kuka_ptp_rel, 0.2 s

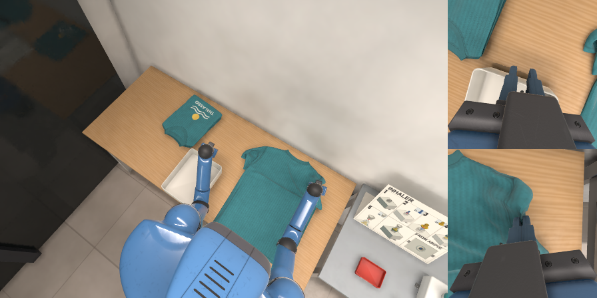R joints -6 31 78 -12 -81 -10, 720 -200 885, 50 -16 -85, 17 -95 28, 4. L joints 27 18 119 -1 -109 -19, 523 442 972, 41 22 -88, 18 -97 -16, 20. Torso joints 631. Base. Camera 42 -5 2388, 34 25 -91, 58 -81 0

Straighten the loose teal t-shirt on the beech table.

R: PTP_REL {A1 -2.77, A2 -1.99, A3 3.05, A4 -6.98, A5 2.20, A6 -0.47}
R: GRIP(0.0)
L: PTP_REL {A1 -0.03, A2 0.02, A3 -0.05, A4 -0.03, A5 0.02, A6 0.01}
